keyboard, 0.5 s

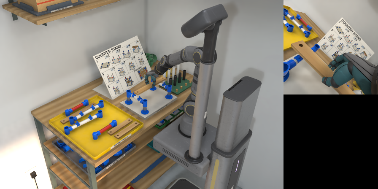R 51 947 1485, -3 100 -2, -71 0 70, 27, tips 12 19 104, 17 59 106, 4 59 105. Base. Camera 1097, 0 57 82, 100 0 0

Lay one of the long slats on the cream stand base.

> d3 f5 w2 x15
